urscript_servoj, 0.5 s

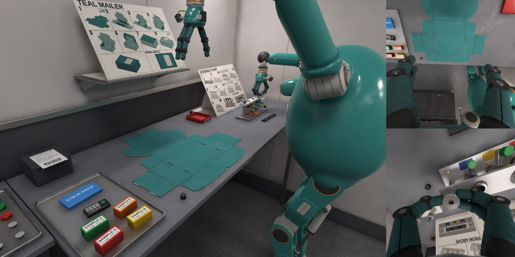R joints 58 74 -45 102 -95 96 145, 437 -358 100, -2 -3 -100, 29 96 -3, 19, tips 0 -19 130, 12 16 129, -12 18 130. L joints -14 145 28 79 -39 95 -78, 395 378 398, 1 1 -100, 0 -100 -1, 126, tips 0 75 145, 12 -74 147, -12 -74 147. Torso joints 487. Base. Camera -129 1036 461, 58 -72 -38, -78 -63 0
servoj([1.0127, 1.2984, -0.7868, 1.7768, -1.6495, 1.6746, 2.5360]) # right
rq_move(216) # right
set_thumb([0.000, -0.019, 0.130]) # right
set_index([0.012, 0.016, 0.129]) # right
set_middle([-0.012, 0.018, 0.130]) # right
servoj([-0.2426, 2.5359, 0.4817, 1.3834, -0.6783, 1.6519, -1.3662]) # left
rq_move(0) # left
set_thumb([0.000, 0.075, 0.145]) # left
set_index([0.012, -0.074, 0.147]) # left
set_middle([-0.012, -0.074, 0.147]) # left
set_torso([0.487])
set_base([0.000, 0.000, 0.0000])

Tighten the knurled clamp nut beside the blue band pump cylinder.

servoj([1.0107, 1.2924, -0.7815, 1.7677, -1.6577, 1.6735, 2.7415]) # right
rq_move(246) # right
set_thumb([0.000, -0.003, 0.120]) # right
set_index([0.012, 0.006, 0.124]) # right
set_middle([-0.012, 0.004, 0.124]) # right
servoj([-0.2487, 2.5396, 0.4830, 1.3784, -0.6763, 1.6512, -1.3686]) # left
set_base([0.000, 0.000, -0.0002])
